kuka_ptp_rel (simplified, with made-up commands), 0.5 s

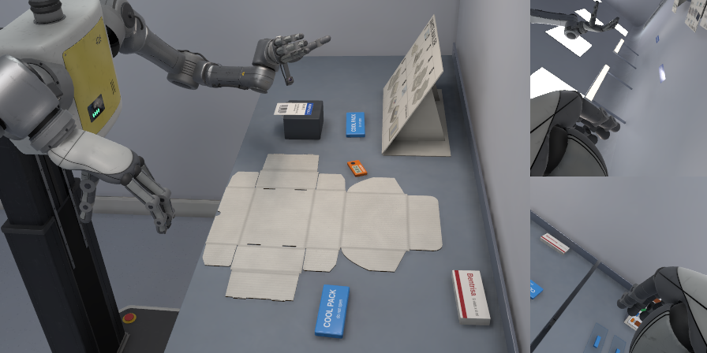R joints 30 147 -58 113 -21 33 143, 406 -541 451, 0 0 -100, 100 0 0, 104, tips 9 -10 133, 25 112 135, 7 113 135, -11 113 131. L joints 10 46 -20 117 -3 22 -34, 603 213 394, 89 -25 38, 36 90 -26, 104, tips 9 10 133, 25 -112 135, 6 -113 135, -11 -113 131. Torso joints 831. Base. Camera 771 -1215 988, -18 81 -56, 98 17 -8

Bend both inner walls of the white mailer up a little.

R: PTP_REL {A1 -0.31, A2 -0.17, A3 0.27, A4 -0.15, A5 -0.02, A6 -0.04, A7 0.11}
L: PTP_REL {A1 -16.19, A2 5.12, A3 9.49, A4 11.21, A5 20.19, A6 -27.33, A7 26.23}
